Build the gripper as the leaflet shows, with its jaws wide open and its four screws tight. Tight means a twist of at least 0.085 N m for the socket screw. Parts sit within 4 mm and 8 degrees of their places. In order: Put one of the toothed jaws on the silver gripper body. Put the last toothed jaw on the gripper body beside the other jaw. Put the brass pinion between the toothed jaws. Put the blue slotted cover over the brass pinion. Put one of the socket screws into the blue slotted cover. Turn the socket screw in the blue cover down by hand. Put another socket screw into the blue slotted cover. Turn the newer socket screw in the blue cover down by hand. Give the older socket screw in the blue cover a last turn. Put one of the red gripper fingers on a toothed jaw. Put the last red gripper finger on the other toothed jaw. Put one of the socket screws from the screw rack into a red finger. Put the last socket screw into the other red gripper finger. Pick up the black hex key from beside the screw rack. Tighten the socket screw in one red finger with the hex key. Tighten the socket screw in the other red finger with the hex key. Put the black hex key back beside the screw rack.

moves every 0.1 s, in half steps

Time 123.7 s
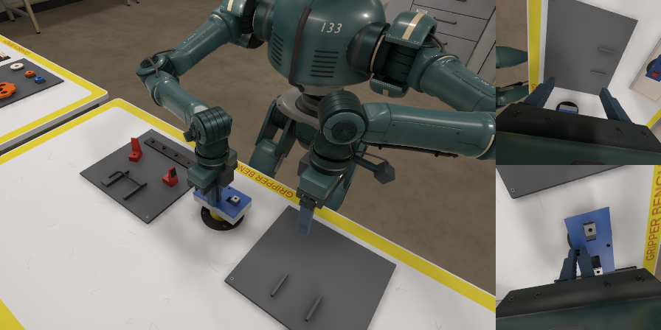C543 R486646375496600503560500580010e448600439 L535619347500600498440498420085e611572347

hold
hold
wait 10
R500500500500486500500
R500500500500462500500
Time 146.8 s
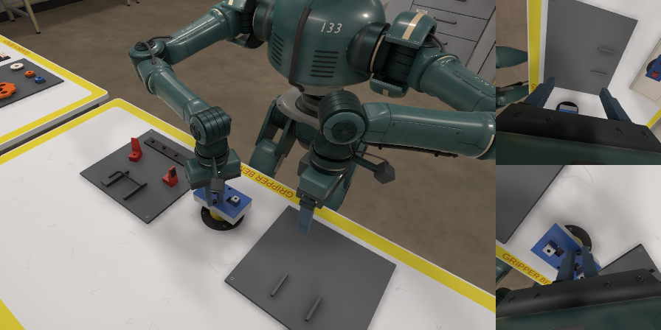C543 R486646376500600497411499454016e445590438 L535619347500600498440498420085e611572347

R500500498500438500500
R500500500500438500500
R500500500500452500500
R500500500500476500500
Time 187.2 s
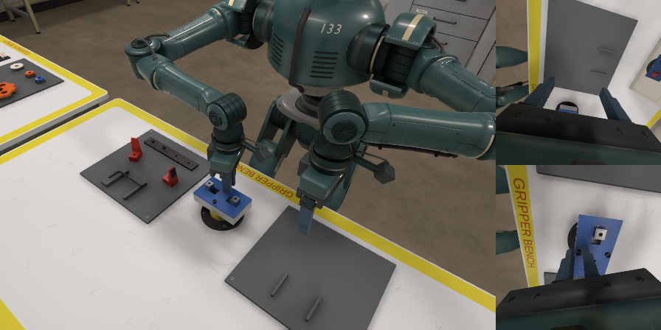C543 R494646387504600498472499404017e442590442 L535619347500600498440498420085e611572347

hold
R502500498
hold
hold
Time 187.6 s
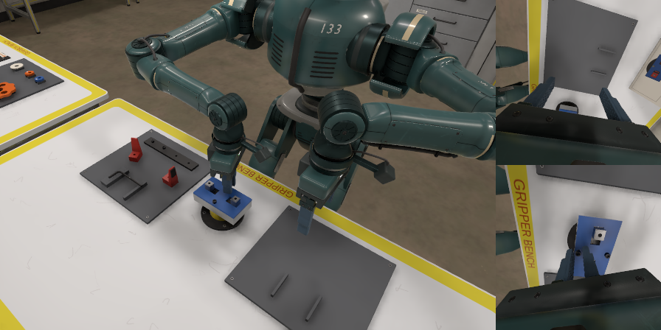C543 R494646386504600498472499404017e443590441 L535619347500600498440498420085e611572347

hold
R500500502500500500496
hold
R500500500500500500496
R500500500500500500497
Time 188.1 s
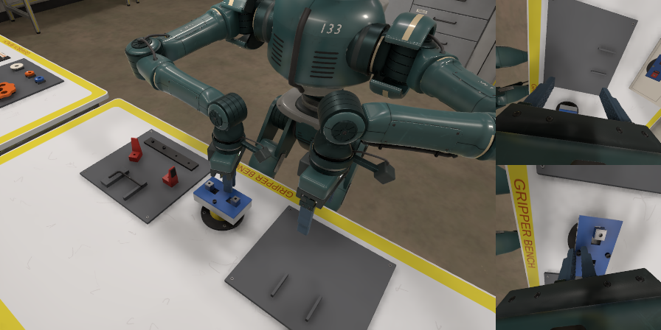C543 R494646387504600498472499404011e442590442 L535619347500600498441498420085e611572347

R500500500500500500497
hold
R500500500500500500497
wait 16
R500500500500518500500
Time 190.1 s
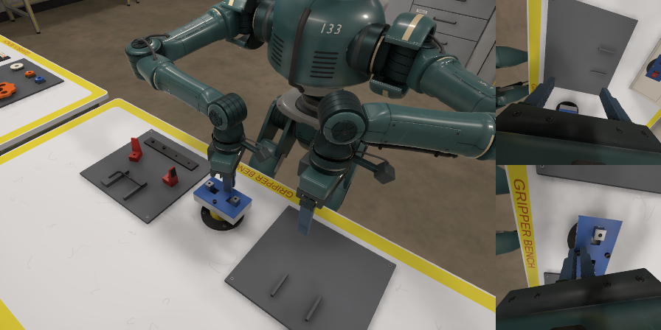C543 R494646386504600498472499404009e442590442 L535619347500600498440498420085e611572347

R500500500500550500500
R500500500500572500500
R500500500500580500500
R500500500500580500500
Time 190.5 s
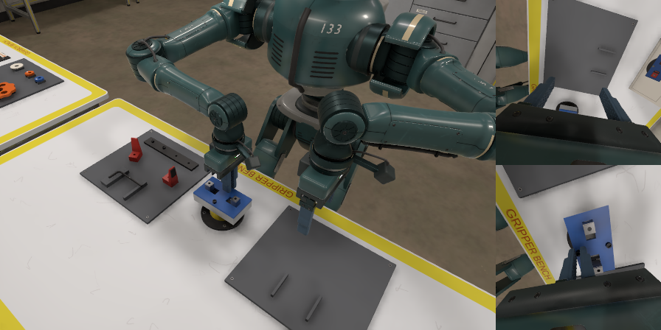C543 R494646386503600497438499422009e443591442 L535619347500600498441498420085e611572347

R500500500500580500500
R500500500500580500500
R500500500500580500500
R500500500500580498500
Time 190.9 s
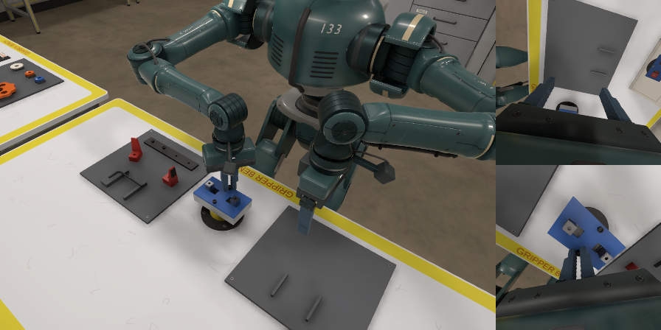C543 R494646386500600496403499478009e443593442 L535619347500600498440498420085e611572347

R500500500500580498500
R500500500500580500500
R500500500500580500500
R500500500500580500500
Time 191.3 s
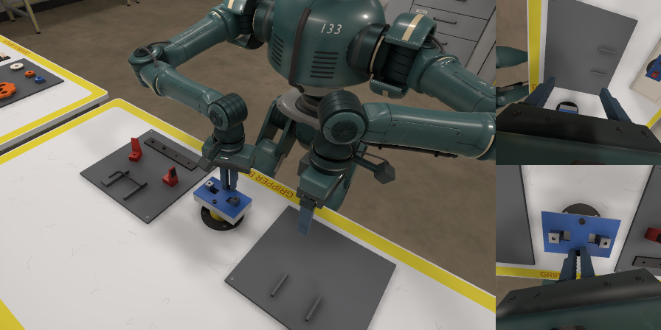C543 R494646386498600496407500537009e443596442 L535619347500600498441498420085e611572347

R500500500500580500500
R500500500502580500500
R500500500500580498500
R500500500500578498500
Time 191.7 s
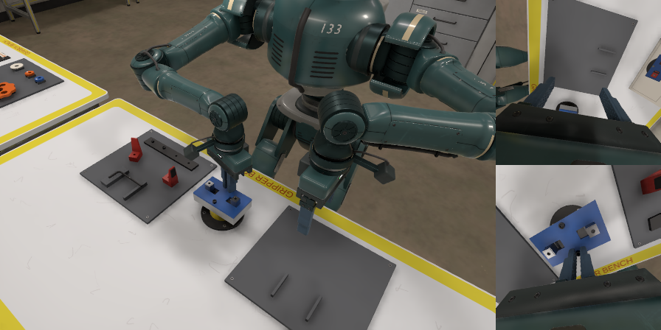C543 R494646386497600498438499578009e444598442 L535619347500600498441498420085e611572347

R500500500500580500500
R500500500500582500500
R500500500500580500500
R500500500500578498500
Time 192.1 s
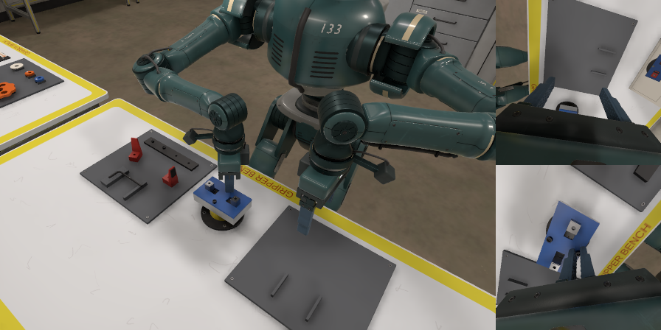C543 R494646386496600500493500600009e445601443 L535619347500600498440498420085e611572347

R500500500500562500500
R500500500500530500500
hold
hold
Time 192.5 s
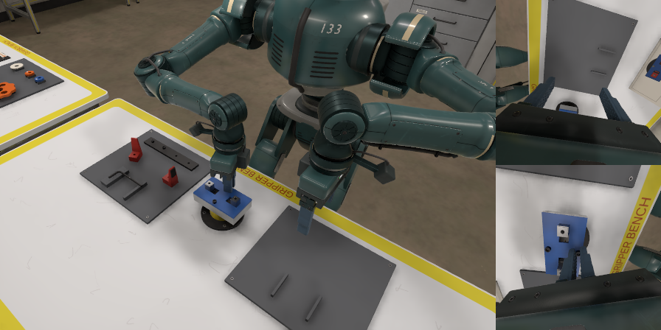C543 R494646386497600501528500596009e445602443 L535619347500600498440498420085e611572347

R500500500500500500508
hold
hold
hold
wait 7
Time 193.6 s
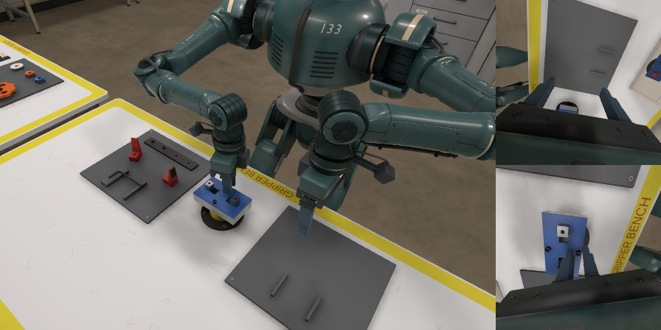C543 R494646386497600501528500596017e445602443 L535619347500600498440498420085e611572347

R500500500500486500500
R500500500500462500500
R500500500500444500500
R500500500500438500500
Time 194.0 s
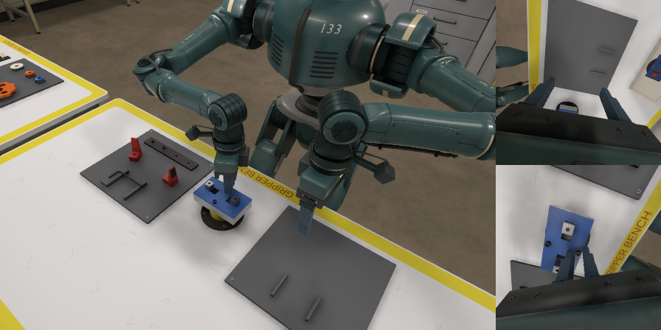C543 R494646386497600500510500599017e445601443 L535619347500600498440498420085e611572347

R500500500500438500500
R500500500500438500500
R500500500500438500500
R498500500498438500500
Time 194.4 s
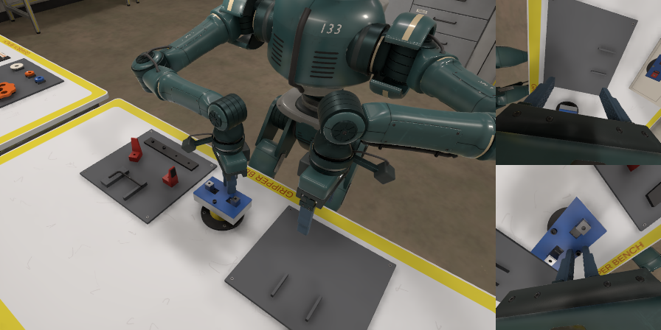C543 R494646387497600499459500591017e444599442 L535619347500600498440498420085e611572347

R498500500498438500500
R500500500500438500500
R502500500500438502500
R502500500500438502500
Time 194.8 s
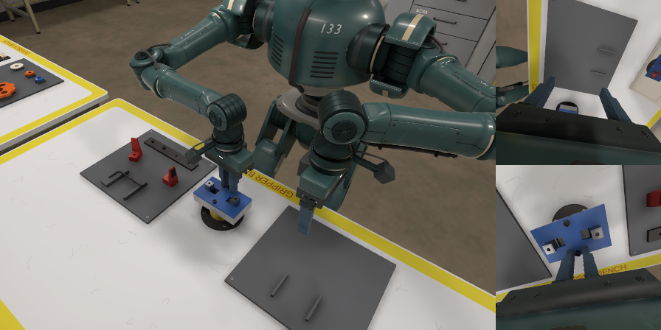C543 R494646387497600497422500563017e444597442 L535619347500600498440498420085e611572347

R500498500500438500500
R498500500500440500500
R500500500500440500500
R500500500500438500500
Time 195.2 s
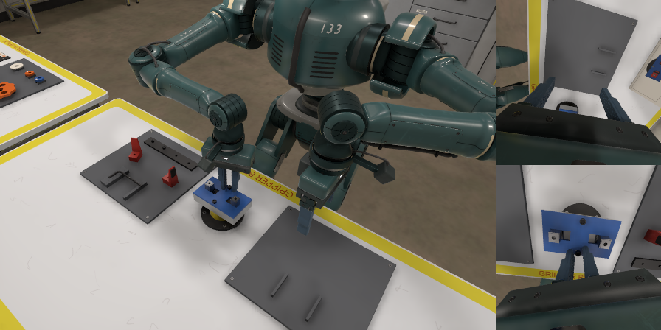C543 R494646387499600496402500521017e443595442 L535619347500600498440498420085e611572347

R500500500500438500500
R498500500500438500500
R500500500500438500500
R500500498500438500500
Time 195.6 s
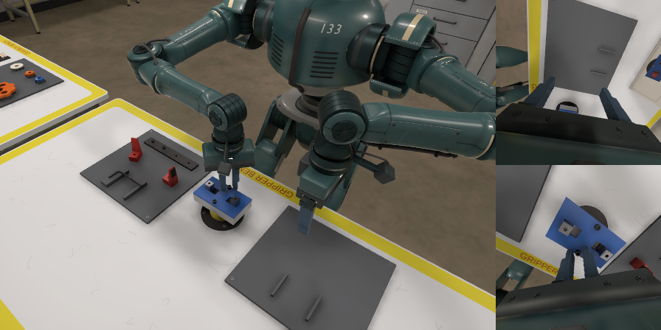C543 R494646387501600496403500475017e443593442 L535619347500600498440498420085e611572347

R500500498500438500500
R500500500500438500500
R500500502500438500500
R500500502500438500500
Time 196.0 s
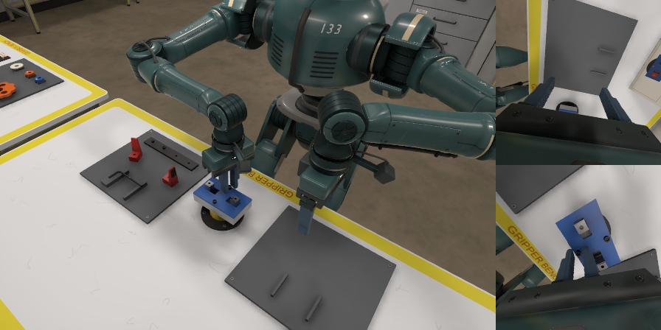C543 R494646387502600497425499434017e443592442 L535619347500600498440498420085e611572347

R500500500500438500500
R500500500500438500500
R500500500500440500500
R500500500500452500500
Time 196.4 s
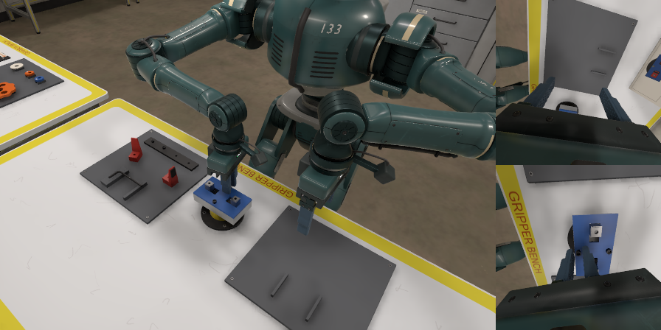C543 R494646387503600498457499410017e443591441 L535619347500600498440498420085e611572347

R500500500500476500500
hold
hold
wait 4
R502500500500500500496
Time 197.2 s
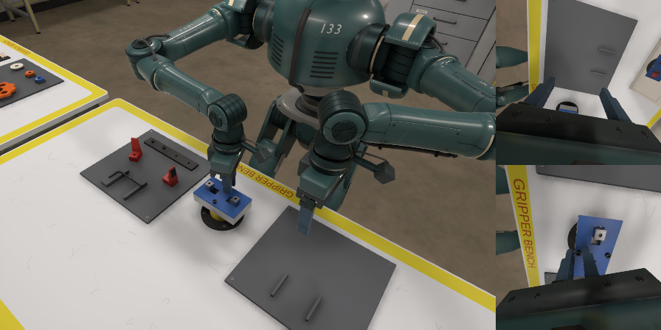C543 R494646387504600498472499404017e443590441 L535619347500600498440498420085e611572347

hold
R500500500500500500496
R500500500500500500497
hold
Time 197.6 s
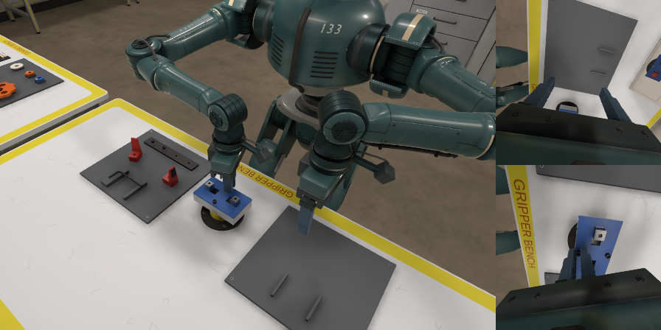C543 R494646386504600498472499404010e443590441 L535619347500600498440498420085e611572347

R500500500500500500497
hold
hold
hold
hold
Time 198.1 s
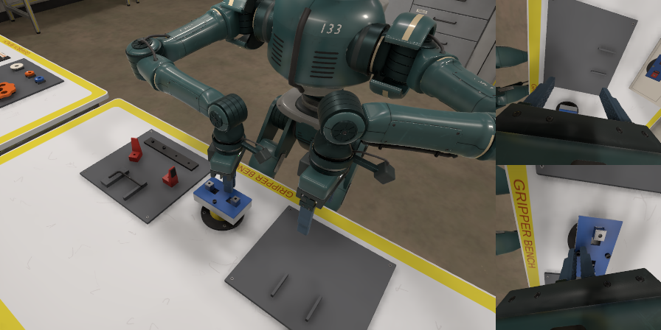C543 R494646386504600498472499404009e443590441 L535619347500600498440498420085e611572347

hold
hold
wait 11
R500500500500518500500
R500500500500550500500
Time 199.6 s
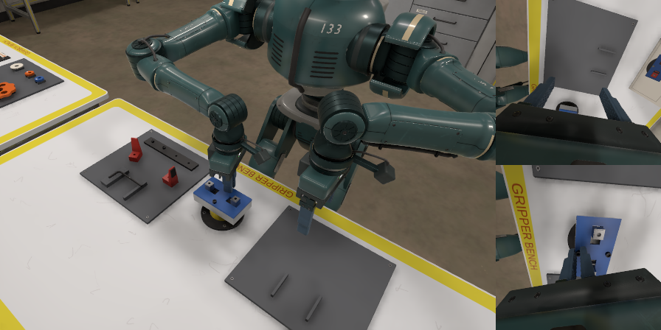C543 R494646386503600498462499407009e443590441 L535619347500600498440498420085e611572347

R500500500500572500500
R500500500500580500500
R500500500500580500500
R500500500500578500500
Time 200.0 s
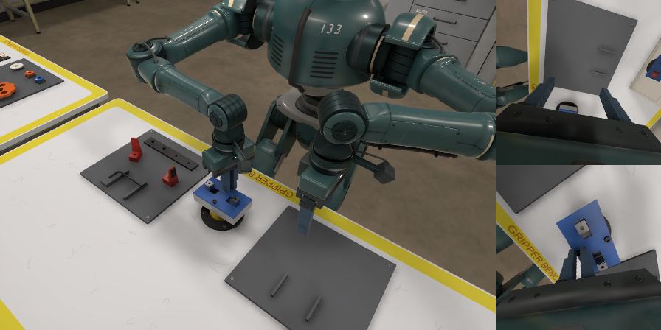C543 R494646386502600497422500438009e443592442 L535619347500600498440498420085e611572347

R500500500500580500500
R498500500500580500500
R498500500500580500500
R498500500500580500500
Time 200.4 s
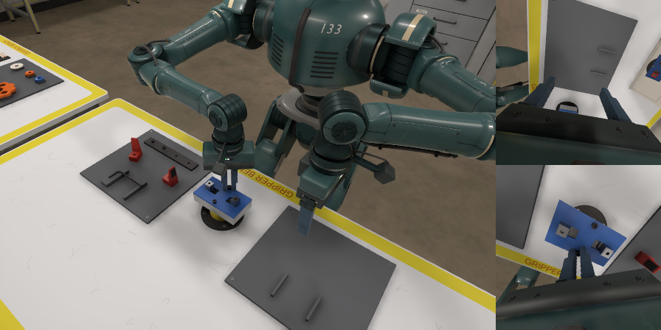C543 R494646386500600496400500493009e443594442 L535620347500600498441498420085e611572347

R500500500500580500500
R500500500500580500500
R500500500500580500500
R500500500500580500500
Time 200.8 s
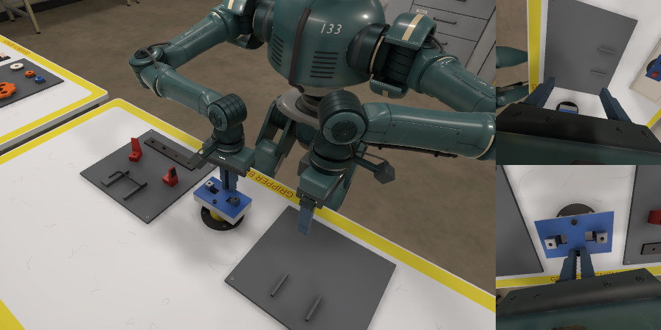C543 R494646386498600497414500550009e444596442 L535619347500600498440498420085e611572347

R500500500500580500500
R500500500500580500500
R500500500500580500500
R500500500500580500500
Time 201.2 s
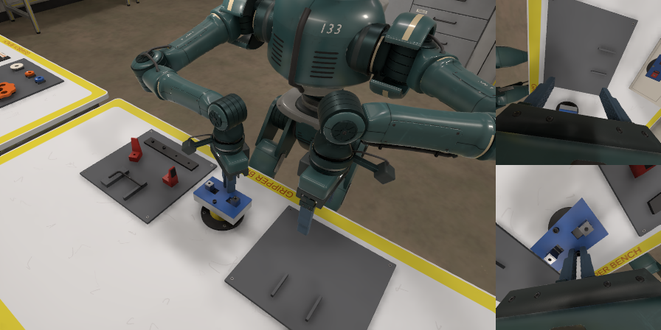C543 R494646386496600498464500593009e444599442 L535619347500600498440498420085e611572347

R500500500500580500500
R500500500500578498500
R500500500500580498500
R500500500500562500500
